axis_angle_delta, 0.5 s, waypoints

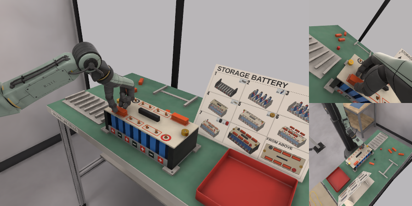R 464 -59 998, 1 1 -100, 99 12 1, 20, tips 19 35 149, 31 74 151, 8 75 150, -13 49 78. Base. Camera 70 -658 1414, 61 62 -49, 72 -69 2

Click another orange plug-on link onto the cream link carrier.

position: -0.1 0.0 2.6; rotation: 0.20 0.93 0.31 0.1; gripper: 3.0; thumb: 0.0 -0.3 0.0; index: 0.0 0.7 0.0; middle: 0.0 0.6 0.0; ring: 0.0 0.0 0.1
base: 0.0 0.0 0.0
